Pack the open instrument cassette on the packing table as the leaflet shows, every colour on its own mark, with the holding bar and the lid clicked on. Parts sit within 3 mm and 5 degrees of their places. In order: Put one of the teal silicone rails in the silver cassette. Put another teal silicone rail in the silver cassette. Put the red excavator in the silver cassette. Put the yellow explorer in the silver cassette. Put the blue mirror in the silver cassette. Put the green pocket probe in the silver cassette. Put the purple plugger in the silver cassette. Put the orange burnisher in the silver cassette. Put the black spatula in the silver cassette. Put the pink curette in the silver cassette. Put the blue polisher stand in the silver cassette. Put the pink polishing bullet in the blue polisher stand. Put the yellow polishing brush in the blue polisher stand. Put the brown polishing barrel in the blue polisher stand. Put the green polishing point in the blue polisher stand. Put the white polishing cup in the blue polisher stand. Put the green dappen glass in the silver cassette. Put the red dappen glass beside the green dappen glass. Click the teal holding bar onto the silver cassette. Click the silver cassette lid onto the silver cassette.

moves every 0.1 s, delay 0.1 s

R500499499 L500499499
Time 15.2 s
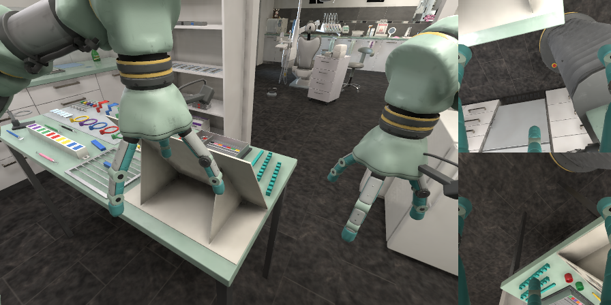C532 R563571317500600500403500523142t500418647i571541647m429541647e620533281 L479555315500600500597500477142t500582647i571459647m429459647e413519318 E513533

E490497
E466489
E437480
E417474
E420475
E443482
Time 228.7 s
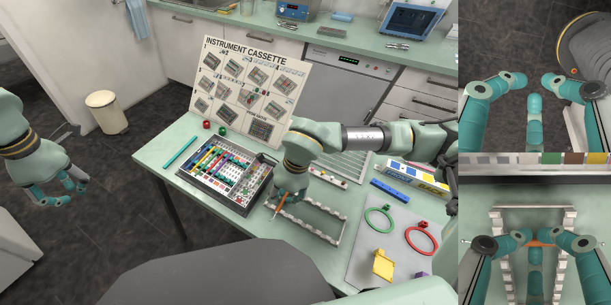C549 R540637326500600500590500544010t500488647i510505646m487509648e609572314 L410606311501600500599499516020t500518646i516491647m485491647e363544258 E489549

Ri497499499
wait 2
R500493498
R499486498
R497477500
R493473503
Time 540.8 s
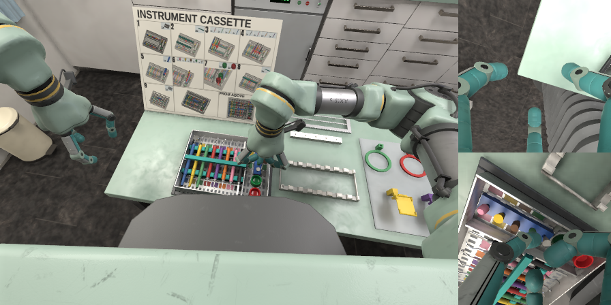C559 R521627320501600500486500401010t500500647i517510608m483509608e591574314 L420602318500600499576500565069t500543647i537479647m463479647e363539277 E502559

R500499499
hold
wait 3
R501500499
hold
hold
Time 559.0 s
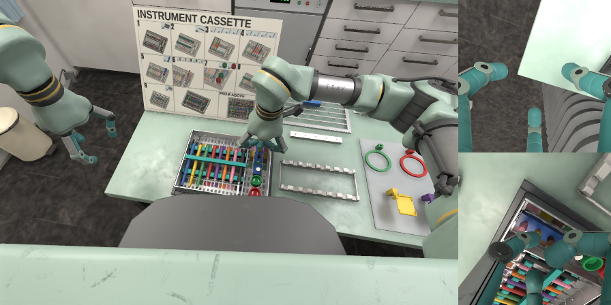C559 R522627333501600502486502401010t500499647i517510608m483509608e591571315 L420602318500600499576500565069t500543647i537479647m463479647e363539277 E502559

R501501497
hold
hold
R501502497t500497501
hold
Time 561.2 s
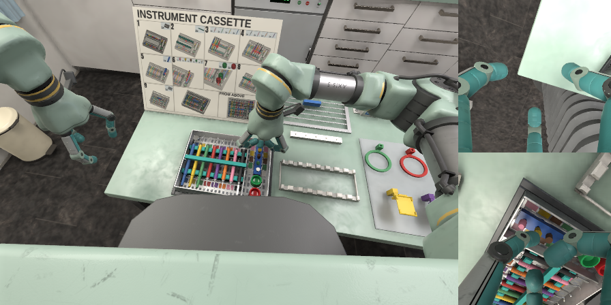C559 R522626332501600502486502401010t500498647i517510608m483509608e591570315 L420602318500600499576500565069t500543647i537479647m463479647e363539277 E502559

R503499512t500501499
R504500510
R503501507
R502503503
R502504500
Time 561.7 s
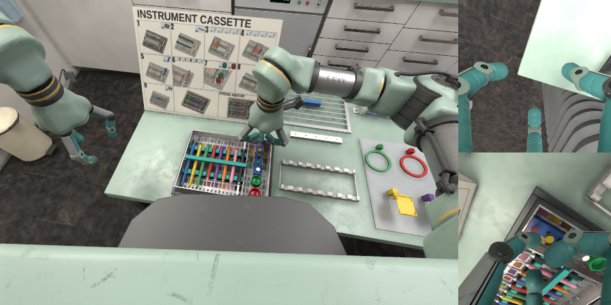C559 R523626337501600502486502401009t500500646i517510608m483509608e590569316 L420602318500600499576500565069t500543647i537479647m463479647e363539277 E502559

hold
hold
R501499499
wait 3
R500499500
hold
R500499501
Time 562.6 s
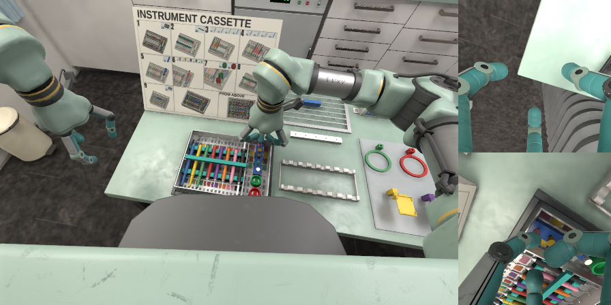C559 R523627337501600502486502401009t500500646i517510608m483509608e590570316 L420602318500600499576500565069t500543647i537479647m463479647e363539277 E502559

hold
hold
R500500499
hold
R500501499
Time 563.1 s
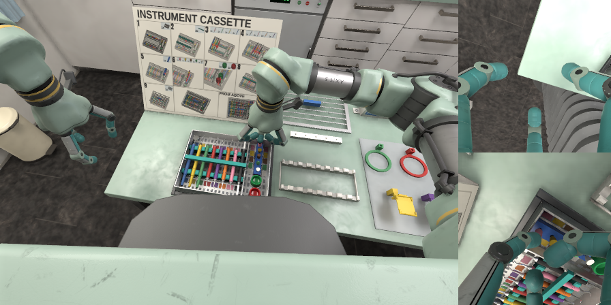C559 R523627338501600502486502401009t500500646i517510608m483509608e590570316 L420602318500600499576500565069t500543647i537479647m463479647e363539277 E502559

R501500499
hold
hold
hold
hold
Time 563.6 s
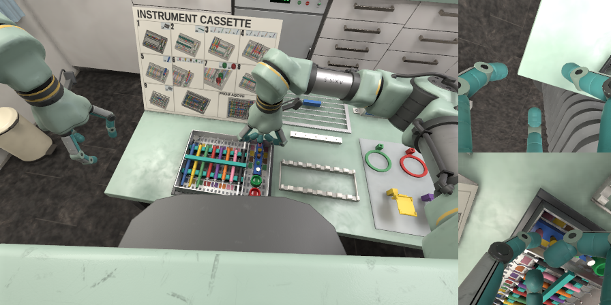C559 R523627338501600502486502401010t500500646i517510608m483509608e590570316 L420602318500600499576500565069t500543647i537479647m463479647e363539277 E502559

Rt500499501
R502499498
R502500498
R503500497
hold
R502500497
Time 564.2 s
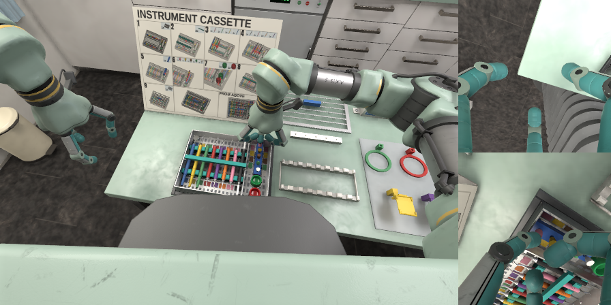C559 R523627338501600502486502401009t500500647i517510608m483509608e590570316 L420602318500600499576500565069t500543647i537479647m463479647e363539277 E502559

R502500497
hold
hold
hold
R501500498
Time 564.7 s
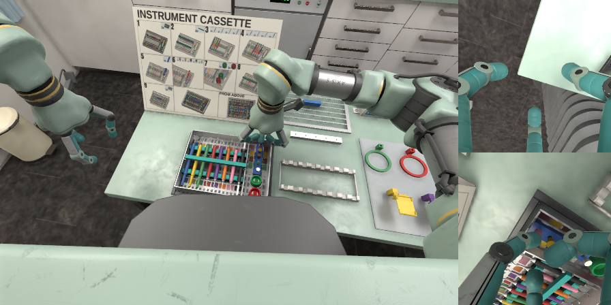C559 R524627337501600502486502401009t500500647i517510608m483509608e591570315 L420602318500600499576500565069t500543647i537479647m463479647e363539277 E502559

hold
hold
hold
R501500498
R501500497
hold
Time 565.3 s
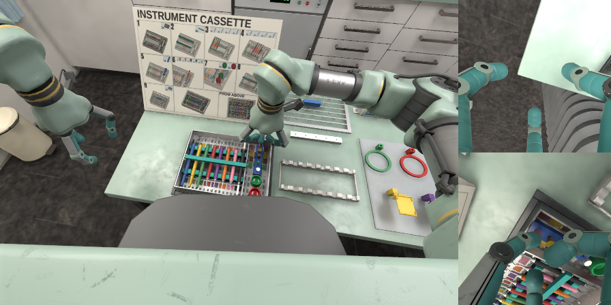C559 R524627337501600502486502401009t500500647i517510608m483509608e591570315 L420602318500600499576500565069t500543647i537479647m463479647e363539277 E502559

hold
hold
hold
R501501498
Rt500498500
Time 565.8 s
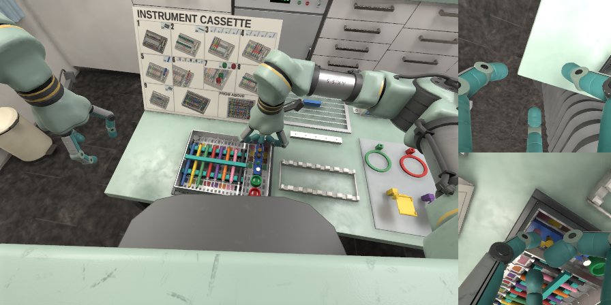C559 R524627337501600502486502401009t500500647i517510608m483509608e591570315 L420602318500600499576500565069t500543647i537479647m463479647e363539277 E502559

hold
Rt500498501
hold
hold
R501498499
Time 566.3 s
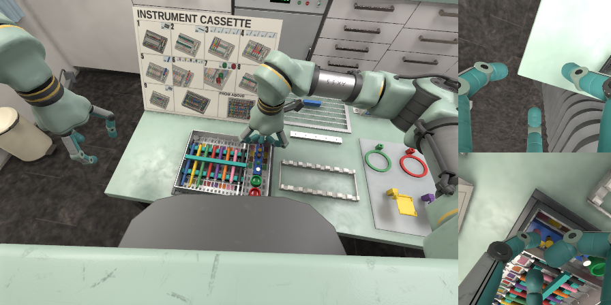C559 R524627337501600502486502401009t500500646i517510608m483509608e591570315 L420602318500600499576500565069t500543647i537479647m463479647e363539277 E502559

R501496498
R501493497
R501492496t500500501
R500492493t500501500
R499495489
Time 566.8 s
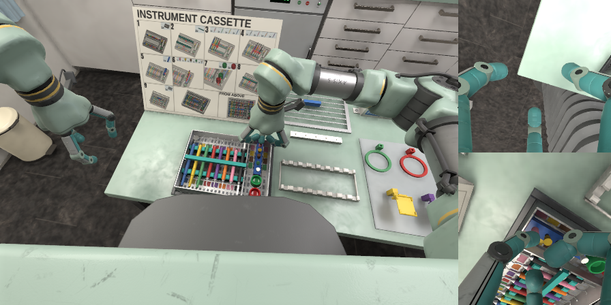C559 R524626336501600502486502401010t500499647i517510608m483509608e591569315 L420602318500600499576500565069t500543647i537479647m463479647e363539277 E502559

R498497486t500501499
R497498484
R497499484e498507499
R497499485
R498501487
